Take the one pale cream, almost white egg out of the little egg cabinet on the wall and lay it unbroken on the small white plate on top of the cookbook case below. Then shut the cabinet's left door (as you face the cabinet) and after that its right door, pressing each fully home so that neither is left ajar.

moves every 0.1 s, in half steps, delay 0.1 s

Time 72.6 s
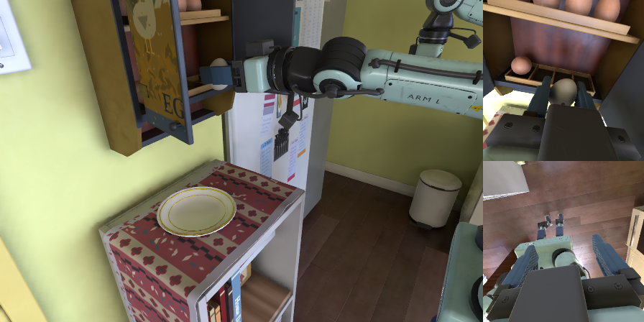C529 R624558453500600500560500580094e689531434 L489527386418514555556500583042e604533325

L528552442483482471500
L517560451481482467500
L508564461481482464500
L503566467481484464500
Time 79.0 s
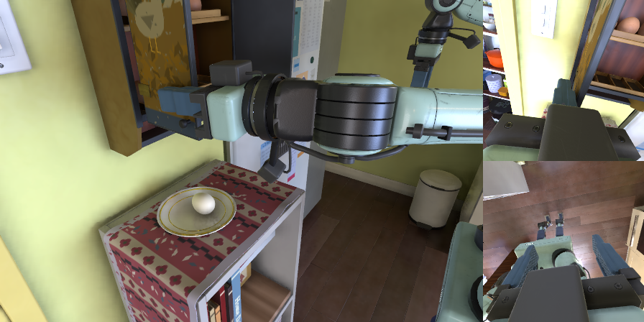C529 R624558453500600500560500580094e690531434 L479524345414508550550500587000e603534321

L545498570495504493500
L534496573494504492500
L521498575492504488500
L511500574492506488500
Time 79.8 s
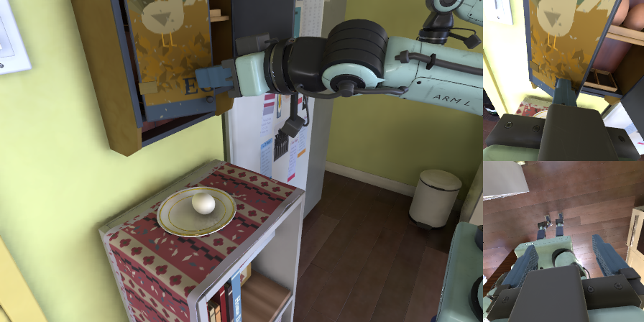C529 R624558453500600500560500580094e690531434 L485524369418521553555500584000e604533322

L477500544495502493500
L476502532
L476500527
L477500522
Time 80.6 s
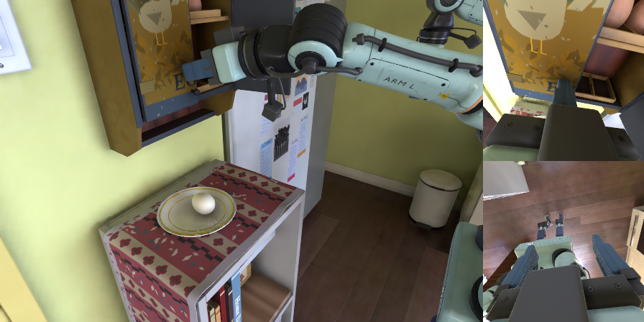C529 R625558453500600500560500580094e690531434 L479524379420526554556500583000e594536336

hold
L512500505501498501500
L531500504
L555500501500496500500
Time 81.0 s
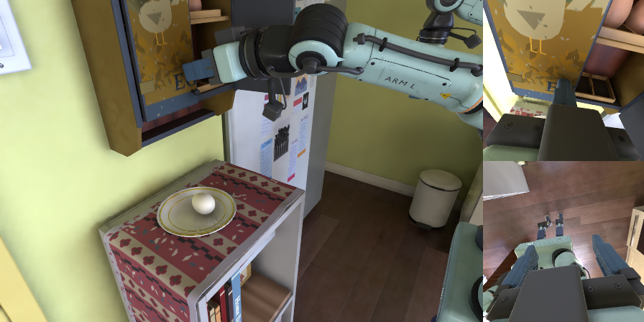C529 R624558453500600500560500580094e690531434 L479524379420526554556500583000e594536336

L572498495
L579500493500496500500
L583502494
L589502497500496500500
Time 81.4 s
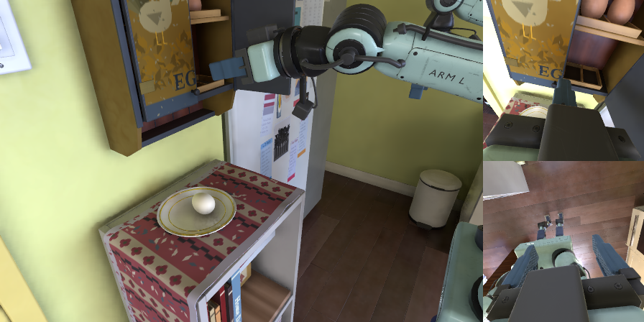C529 R624558453500600500560500580094e690531434 L492524379419526552554500584000e604533324

L598498496
L611496493500494500500
L623496498500494500500
L627498512500492500500
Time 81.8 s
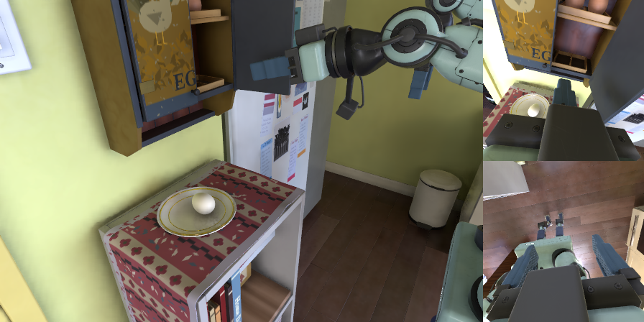C529 R624558453500600500560500580094e689531434 L510524378417526550552499586000e613535308

L622502532499490499500
L609504558499488499500
L586504580499488499500
L549504595500490500500
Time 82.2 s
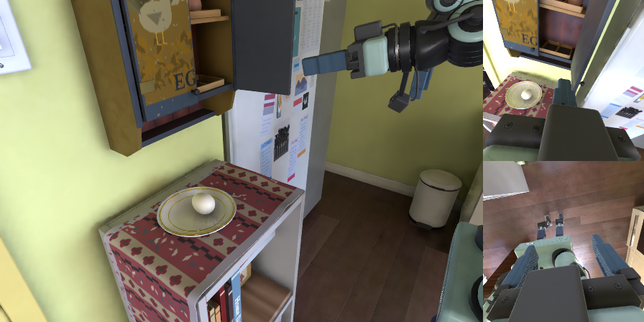C529 R624558453500600500560500580094e689531434 L532524384414526545546500589000e624535302

L506504597500492500500
L460504583
L432502560
L419500524
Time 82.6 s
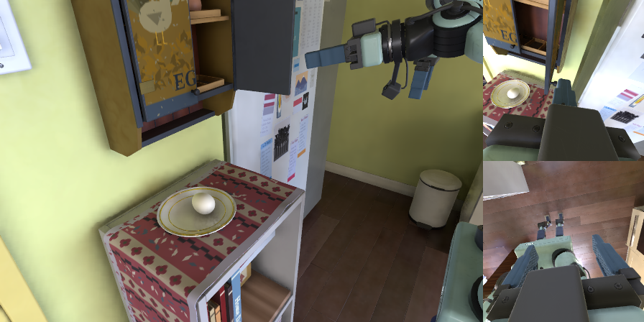C529 R624558453500600500560500580094e690531434 L532524400412526541542500591000e620532312

L424498491500500500500
L438498458
L450498442
L453498436
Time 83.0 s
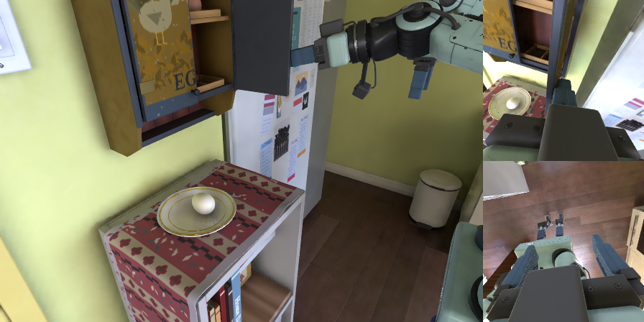C529 R624558453500600500560500580094e690531434 L518524397412526541542500591000e615531318

L447500439
L441500449
L434500460
L431498472
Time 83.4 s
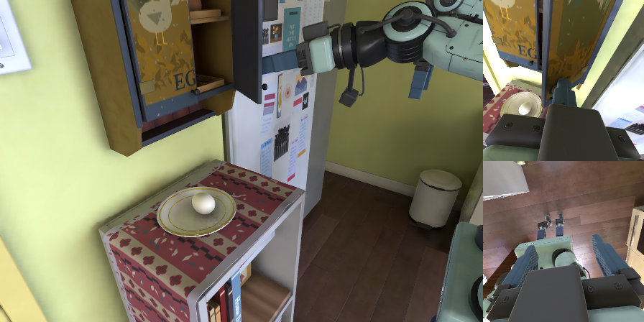C529 R624558453500600500560500580094e690531434 L509524388412526541542500591000e615531317

L431500481
L434498492
L441500500
L446500506
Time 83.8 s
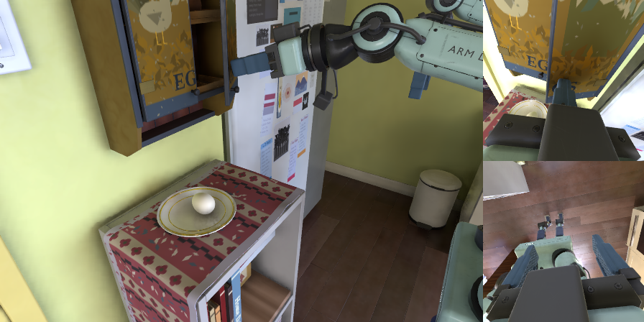C529 R624558453500600500560500580094e690531434 L497524385413526541542500591000e609532321

L454500509
L461500513
L467502516
L474502514
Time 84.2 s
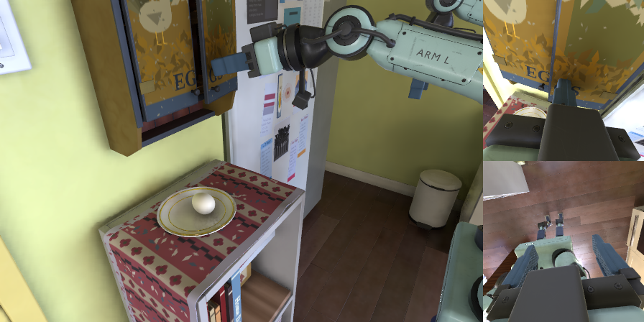C529 R624558453500600500560500580094e690531434 L489524387413526541542500591000e603533328

L479500511
L488500508
hold
hold
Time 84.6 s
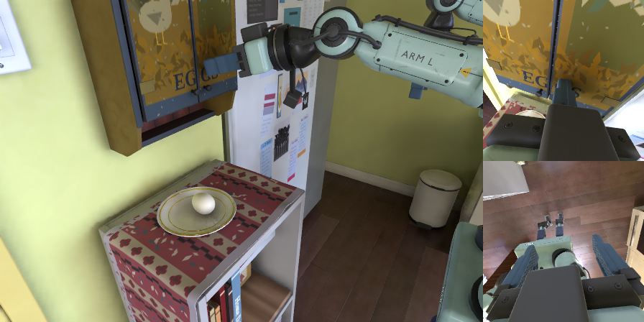C529 R624558453500600500560500580094e690531434 L486524389413526541542500591000e599534331

hold
L511498494500500500514
L529498483500500500536
L562500470
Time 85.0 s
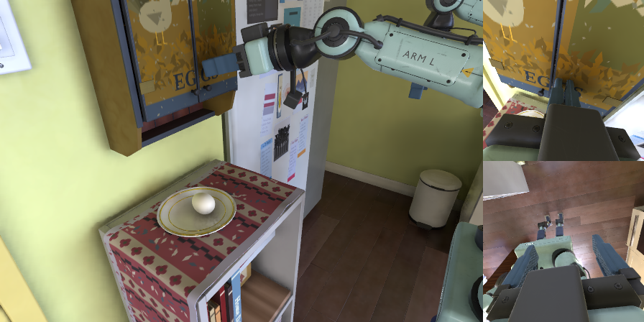C529 R624558453500600500560500580094e690531434 L488524388413526541542500591036e601533329

L585500450500500500524
L600498442
L598498443500500500509
L578500455
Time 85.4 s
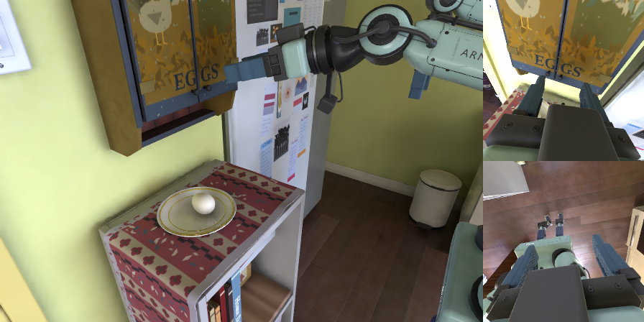C529 R624558453500600500560500580094e690531434 L502524380412526541542500591069e611532319

L556502467
L532502483
hold
hold
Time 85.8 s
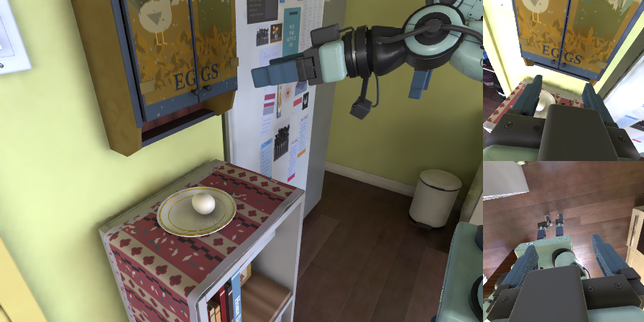C529 R624558453500600500560500580094e690531434 L511524374412526541542500591069e621532310

hold
hold
hold
hold
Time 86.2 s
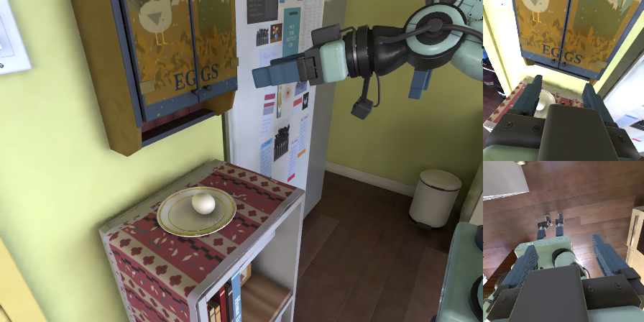C529 R624558453500600500560500580094e690531434 L511524374412526541542500591069e621532309

hold
hold
hold
hold
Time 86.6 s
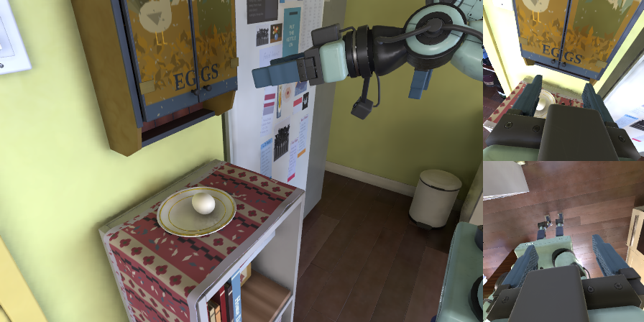C529 R624558453500600500560500580094e690531434 L511524374412526541542500591069e621532309

hold
hold
hold
hold
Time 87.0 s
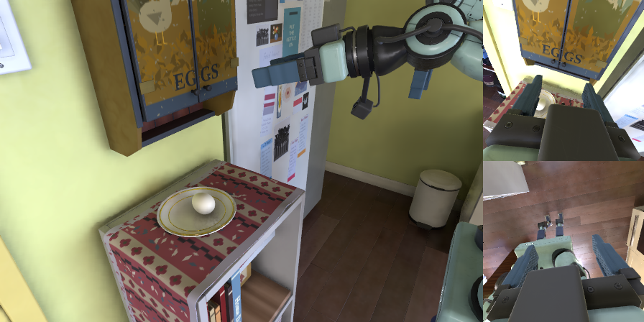C529 R624558453500600500560500580094e690531434 L511524374412526541542500591069e621532309

hold
hold
hold
hold
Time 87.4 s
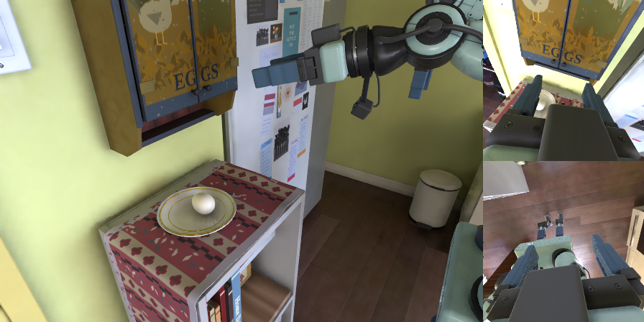C529 R624558453500600500560500580094e690531434 L511524374412526541542500591069e621532309

done
